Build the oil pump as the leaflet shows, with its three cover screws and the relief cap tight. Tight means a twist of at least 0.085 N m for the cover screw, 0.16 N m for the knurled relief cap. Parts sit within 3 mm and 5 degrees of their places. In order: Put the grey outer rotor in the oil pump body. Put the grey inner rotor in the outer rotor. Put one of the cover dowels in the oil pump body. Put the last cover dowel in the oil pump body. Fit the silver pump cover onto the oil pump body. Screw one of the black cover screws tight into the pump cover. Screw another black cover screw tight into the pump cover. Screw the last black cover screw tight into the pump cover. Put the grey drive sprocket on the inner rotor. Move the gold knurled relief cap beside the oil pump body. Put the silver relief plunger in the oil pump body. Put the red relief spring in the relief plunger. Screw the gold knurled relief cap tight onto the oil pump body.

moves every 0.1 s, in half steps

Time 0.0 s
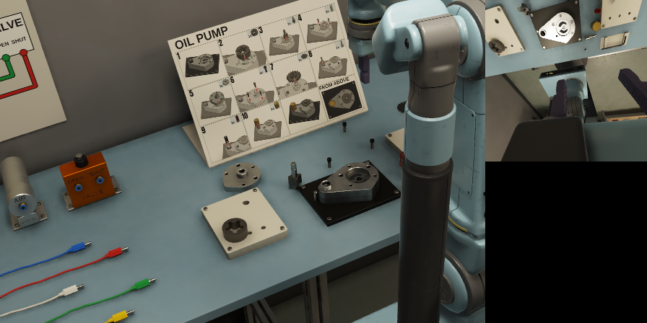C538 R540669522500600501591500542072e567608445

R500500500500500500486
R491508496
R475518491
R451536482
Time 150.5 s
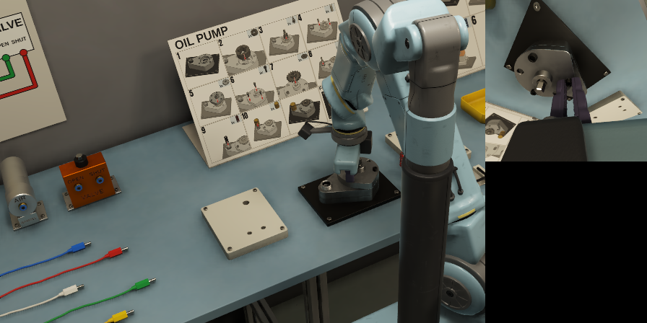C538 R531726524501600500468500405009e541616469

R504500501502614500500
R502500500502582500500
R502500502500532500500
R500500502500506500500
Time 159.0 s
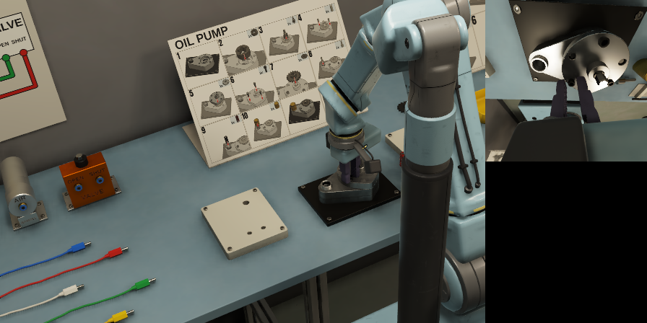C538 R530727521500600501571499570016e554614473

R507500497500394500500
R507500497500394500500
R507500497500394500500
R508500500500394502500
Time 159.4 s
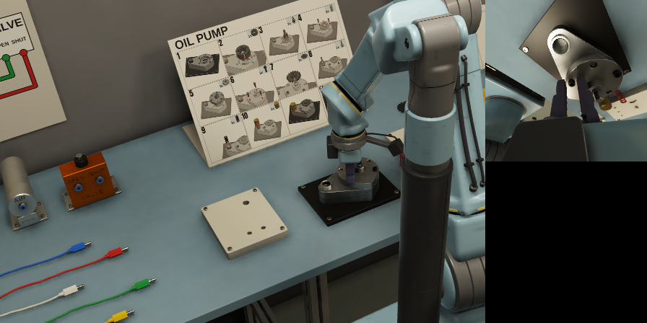C538 R531727521501600501498499600016e558614474

R508500502500394502500
R507500504500394500500
R505500505500396500484
R503500507500428500500
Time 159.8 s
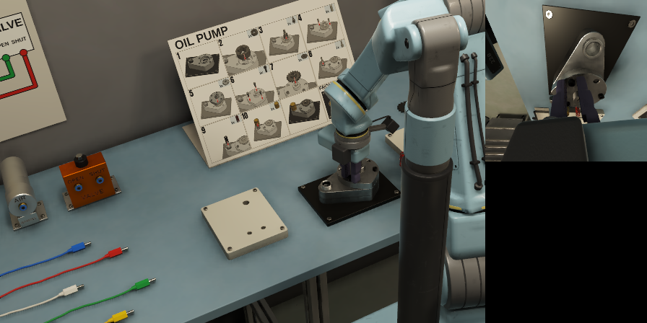C538 R532727521500600501426500568013e562615476

R497500505500470500500
R498500500500526500500
R498500498500576500500
R496500497500602500500
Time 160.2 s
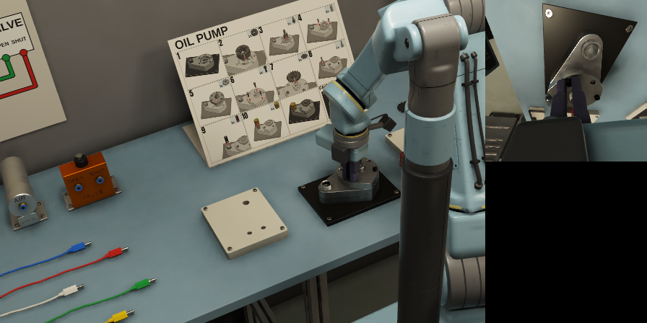C538 R532727522500600501436499577008e561615477

R496500497500606500500
R496500497500604500500
R496500499500604500500
R496500499498606500500
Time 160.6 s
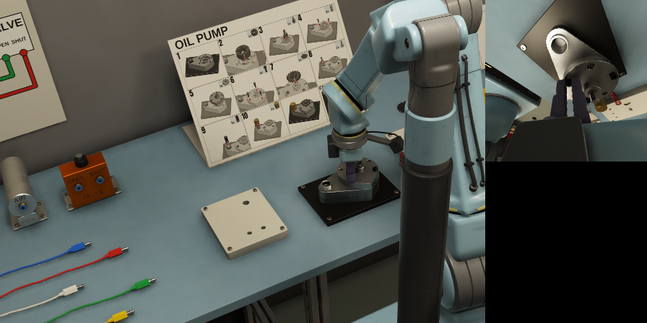C538 R531727522500600501512499599008e557614475

R496500501498606500500
R496500501500608500500
R497500504500606500500
R497500504498604500500
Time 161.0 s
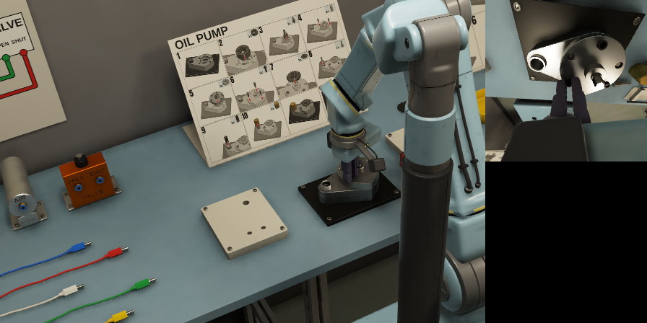C538 R530727522500600501580500559008e554614473

R497500504500608500500
R499500504500610500500
R499500506500610500500
R501500506500610500500
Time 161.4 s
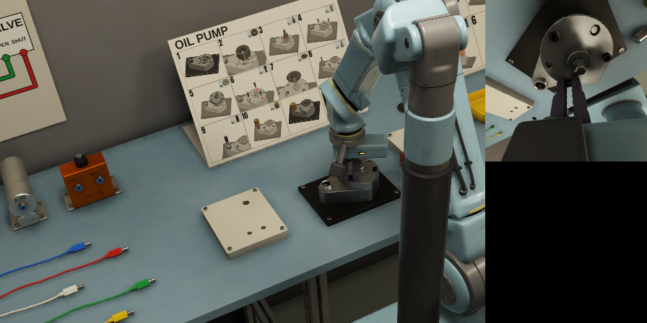C538 R530727523500600501598500481008e550615472

R501500506500612500500
R501500504500610500500
R503500505500610500500
R503500505500610500500
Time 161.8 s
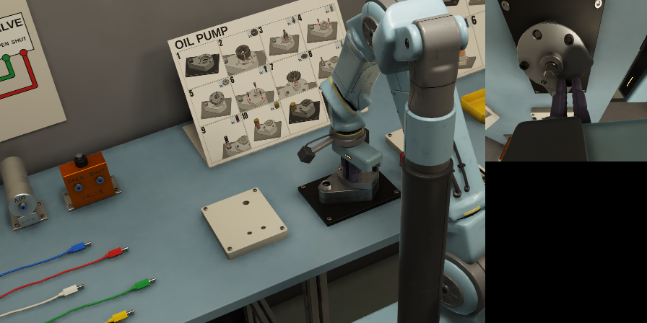C538 R530727523500600501549500413008e545615471

R503500505500610500500
R504500503500612500500
R504500503500616500500
R504500501500618500500
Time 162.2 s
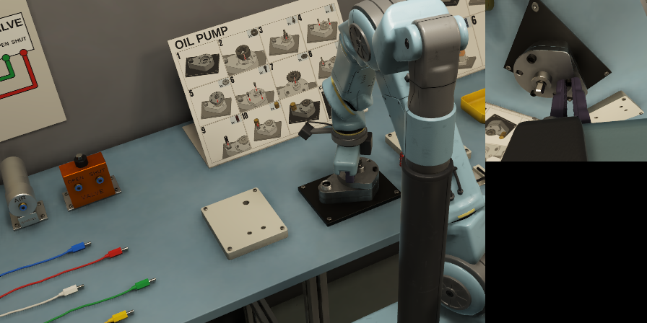C538 R531727524500600500477500403008e540616469

R504500501500600500500
R502500502500554500500
R502500502
hold
